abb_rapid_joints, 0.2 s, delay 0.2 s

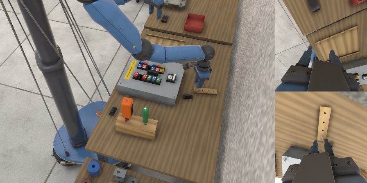R joints 11 26 58 0 -83 -1, 575 -310 64, 1 0 -100, -17 -98 0, 24. L joints 0 20 86 0 -106 17, 553 217 166, 0 0 -100, 29 -96 0, 60. Torso joints 845. Base. Camera -63 -1024 1102, 24 59 -78, 93 -37 0
T_ROB_R: MoveAbsJ [10.9,25.7,58.1,0.2,-83.5,-1.0], vmax, fine, tool0;
T_ROB_R: g_MoveTo 23.7;
T_ROB_L: MoveAbsJ [0.2,19.7,85.9,0.0,-105.5,16.7], vmax, fine, tool0;
T_ROB_L: g_MoveTo 60.1;
Set_torso [845.0];
Set_base [0.0,0.0,0.0];

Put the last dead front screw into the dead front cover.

T_ROB_R: MoveAbsJ [11.0,27.6,52.2,-0.3,-80.1,-1.5], vmax, fine, tool0;
T_ROB_L: MoveAbsJ [0.2,19.8,85.8,0.0,-105.5,16.7], vmax, fine, tool0;
Set_base [0.2,0.1,0.0];
